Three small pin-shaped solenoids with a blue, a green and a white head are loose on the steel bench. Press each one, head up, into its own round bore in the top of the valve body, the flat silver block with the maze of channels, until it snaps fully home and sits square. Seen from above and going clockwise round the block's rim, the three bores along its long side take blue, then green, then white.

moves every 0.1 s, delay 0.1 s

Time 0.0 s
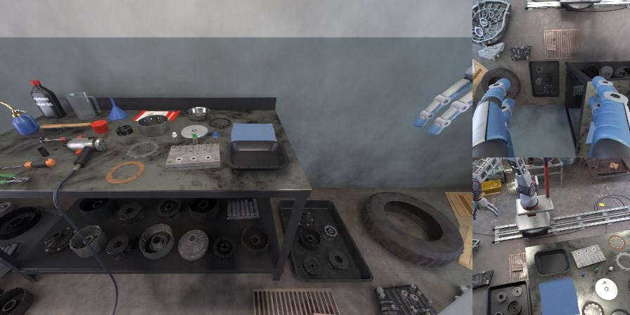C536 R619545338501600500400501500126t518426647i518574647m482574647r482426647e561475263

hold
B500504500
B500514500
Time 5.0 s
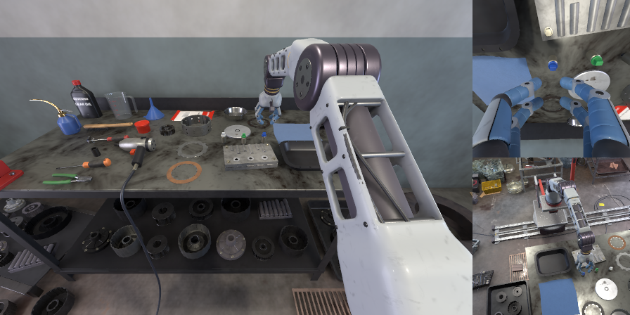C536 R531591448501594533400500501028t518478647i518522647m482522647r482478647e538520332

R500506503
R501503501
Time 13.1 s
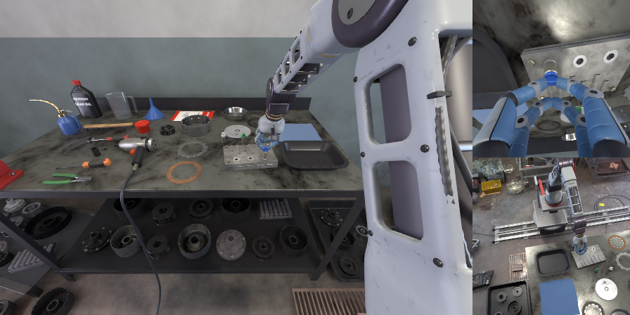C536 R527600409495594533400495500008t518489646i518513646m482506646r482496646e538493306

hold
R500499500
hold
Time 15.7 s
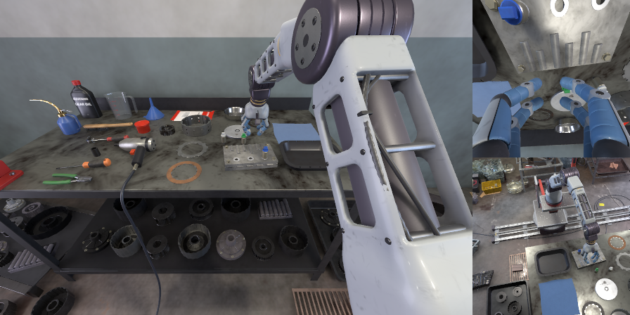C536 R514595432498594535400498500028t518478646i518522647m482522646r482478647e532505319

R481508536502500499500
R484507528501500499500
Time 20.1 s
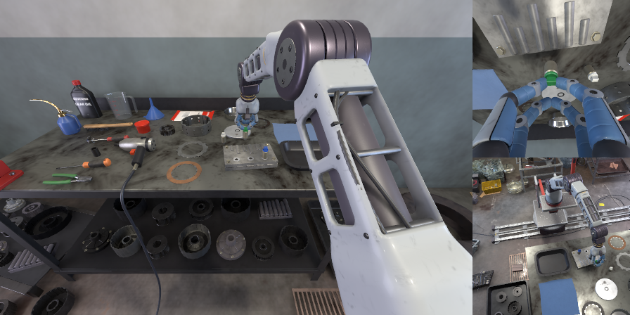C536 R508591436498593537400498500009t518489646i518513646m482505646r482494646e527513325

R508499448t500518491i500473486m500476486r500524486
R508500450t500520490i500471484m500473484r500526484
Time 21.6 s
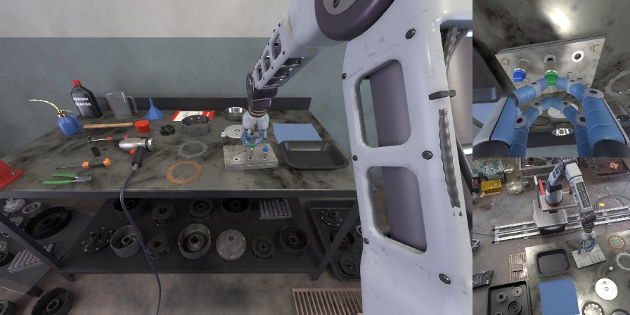C536 R512594407496593536400496500008t518489646i518513646m482505646r482495646e532491303

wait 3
R500501500
R500503500
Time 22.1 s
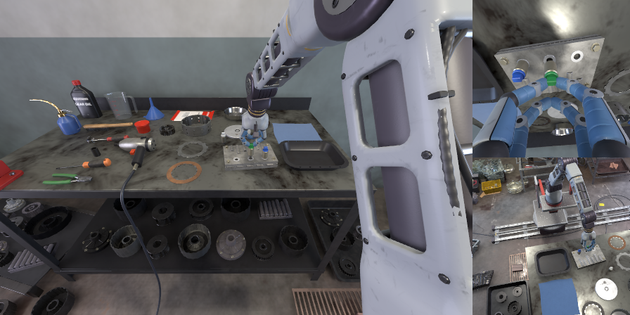C536 R512594407496593536400496500008t518489646i518513646m482505646r482495646e532491303

R500505500499500500500
R500506500
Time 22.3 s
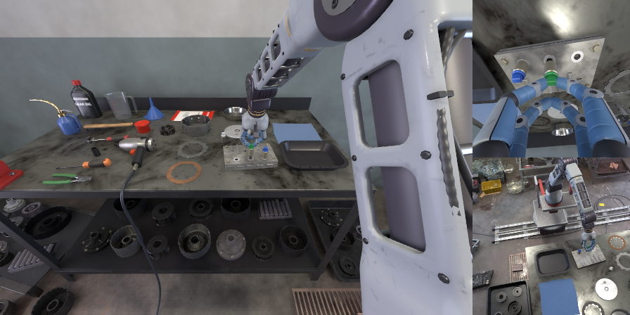C536 R512595407496593536400496500008t518489646i518513646m482505646r482495646e532491303

R500506500
R500505499
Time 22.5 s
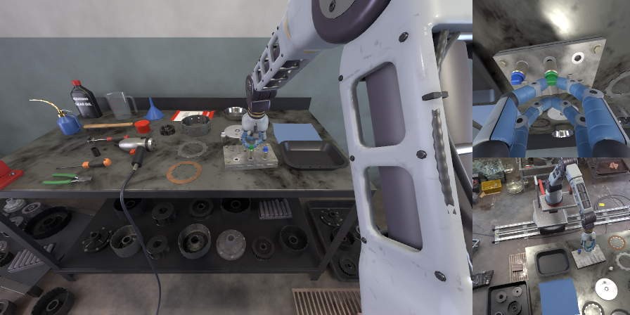C536 R512596407496593535400496500008t518489646i518513646m482505646r482495646e532492304

R500505500
R500505500
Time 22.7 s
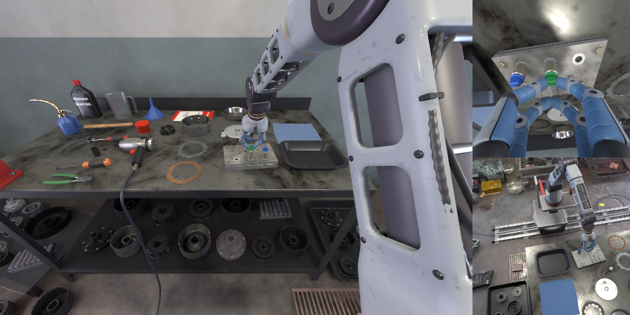C536 R512598407496593535400496500008t518489646i518513646m482505646r482495646e532492304

R500506500
R500506499
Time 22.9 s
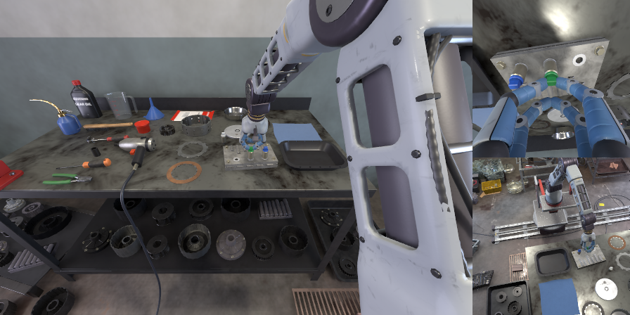C536 R512599407496593535400496500008t518489646i518513646m482505646r482495646e532492305

R500507499
R500509500
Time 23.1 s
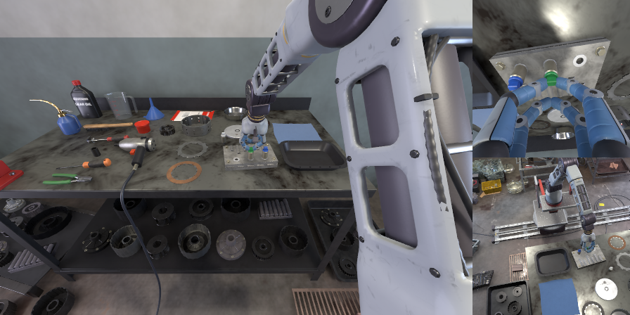C536 R512599407496593536400496500008t518489646i518513646m482505646r482495646e532493305

R500511500
R501513499t501518491i499471484
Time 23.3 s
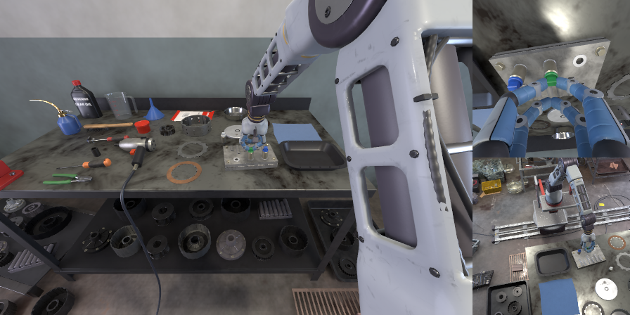C536 R512600407496593536400495500008t518490646i518513646m482505646r482495646e532493305

R500500500
hold
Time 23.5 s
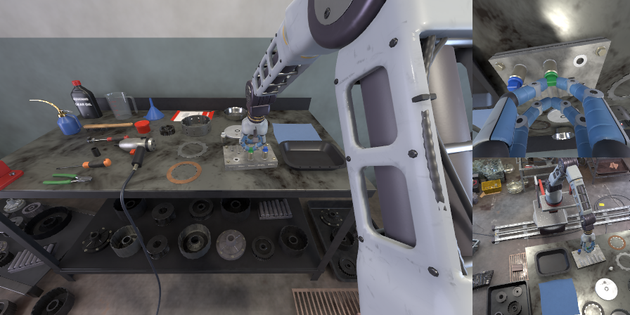C536 R512600408496593536400495500008t518490646i518513646m482505646r482495646e532493306

hold
Rt500519490i500471485
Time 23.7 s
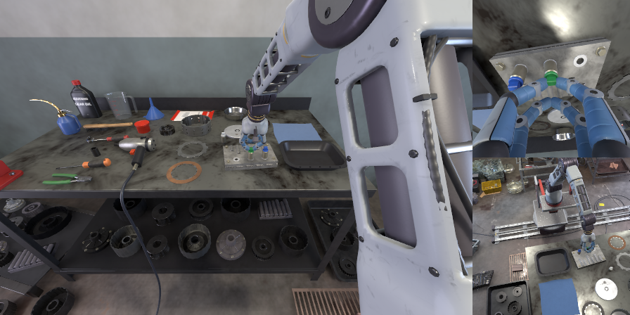C536 R512599407496594535400496500008t518489646i518513646m482505646r482495646e532493305

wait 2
R500499499
R500497499
hold
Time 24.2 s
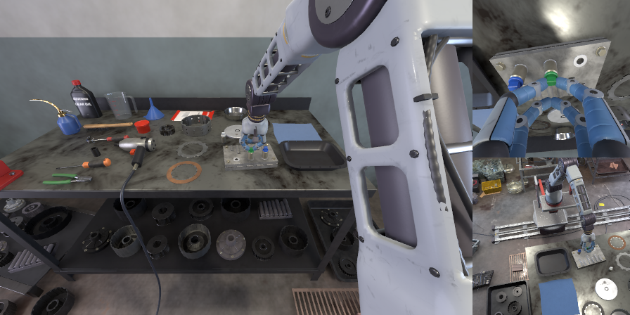C536 R512599407496593535400496500008t518489646i518513646m482505646r482495646e532493305

R499497499
hold
hold
R500499500
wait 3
R500500500
hold
Rm500475484r500525484
Rm500476484r500524484
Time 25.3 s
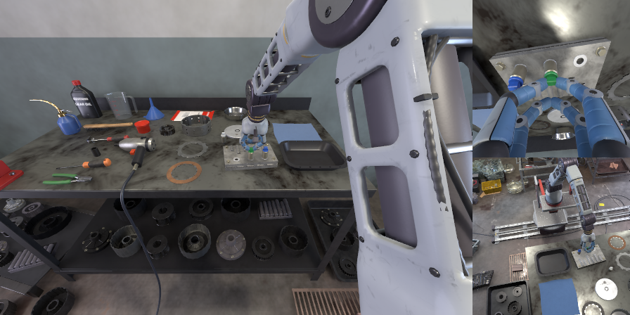C536 R512599407496593535400496500008t518489646i518513646m482505645r482495645e532493305

Rt500514494i500479490m500483490r500517490
Rt500504499i500494498m500497498r500503498
Rt500499500i500501500m500503500r500497500
Rm500504500r500496500
Rt500499499
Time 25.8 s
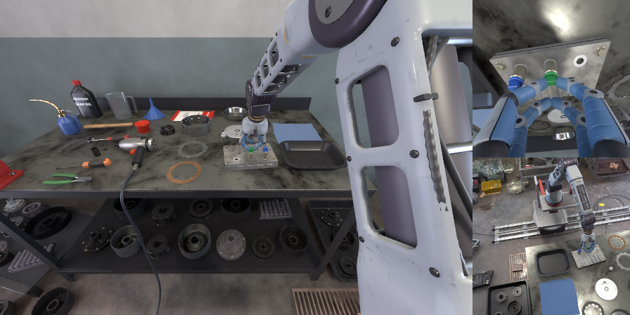C536 R512599407496593535400496500010t518488647i518514647m482506645r482493645e532493305

Ri500500499
Rt500497500i500503500m500503501r500497501
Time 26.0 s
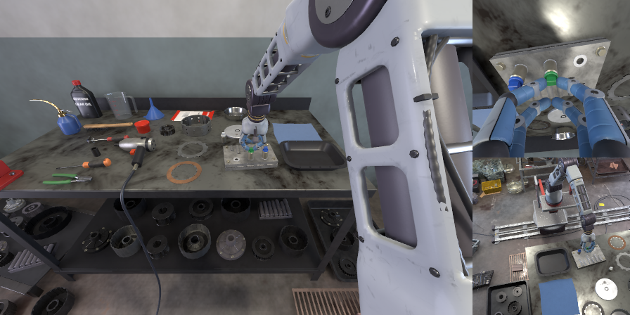C536 R512599407496593535400496500013t518487646i518515647m482509645r482491645e532493305

Rt500495500i500505500m500507501r500493501
Rt500495500m500508501r500492501
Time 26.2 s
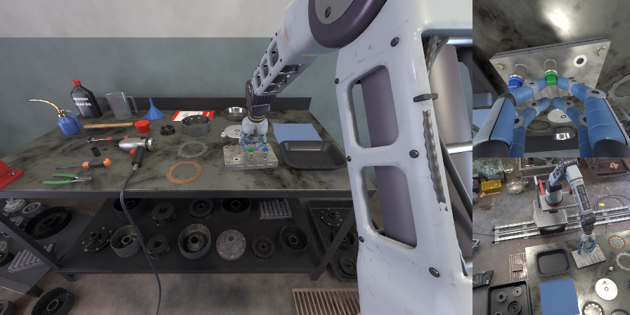C536 R512599407496593535400496500015t518485646i518516646m482510646r482489646e532493305

Rt500498500i500502500
R500498500t500499500i500501500m500505500r500495500
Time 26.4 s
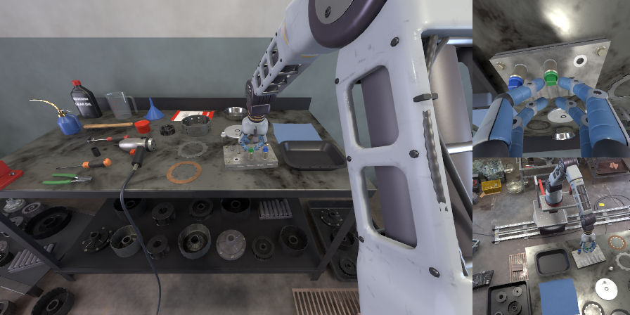C536 R512599407496593535400496500022t518482646i518519647m482515646r482484646e532493305

R500492500t501496500i500504500m500507500r500494500
R498485501501500499500i500503500
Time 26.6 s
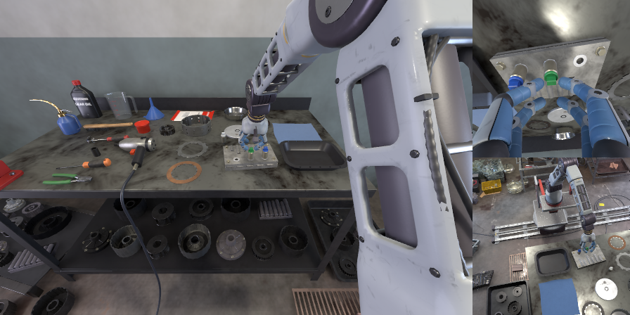C536 R512599407496593535400496500022t518482646i518520647m482518646r482482646e532493305

R493480508502500499500i500502500m500503500r500497500
R486480519503500499500m500501500
